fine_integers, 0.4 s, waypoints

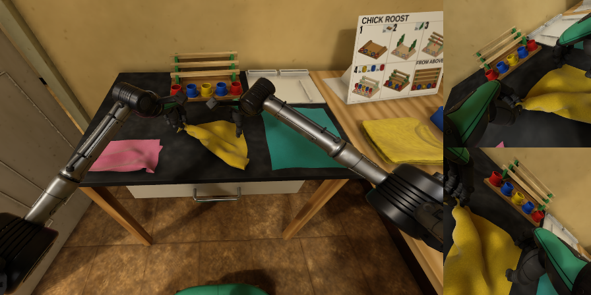R 612 -80 828, 1 1 -100, 99 10 1, 55, tips 15 12 124, 21 82 126, 4 82 125, -13 83 122, -28 84 109. L 611 98 838, 0 -20 -98, -98 18 -4, 0, tips 17 -48 120, 21 -60 126, 4 -53 124, -12 -51 122, -28 -53 109. Base. Head -3 42. Camera 142 -4 1280, 64 -4 -76, -5 -100 1
61248,-8049,82763,21031,23257,193,5499,1504,1178,12422,2121,8151,12561,413,8203,12540,-1251,8276,12162,-2758,8412,10930,61088,9846,83821,19184,-23096,2340,0,1721,-4753,12046,2137,-5992,12583,412,-5309,12379,-1202,-5132,12159,-2797,-5273,10904,0,0,0,-524,7329

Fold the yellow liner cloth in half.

61303,-8123,80871,20949,23168,169,5490,1518,1146,12424,2122,8166,12561,410,8159,12537,-1257,8273,12160,-2756,8430,10917,61083,9852,83804,19187,-23095,2337,0,1860,-6504,11143,1993,-4151,11861,455,-4880,12169,-1203,-5210,12160,-2787,-5318,10906,13,1,0,-528,7327
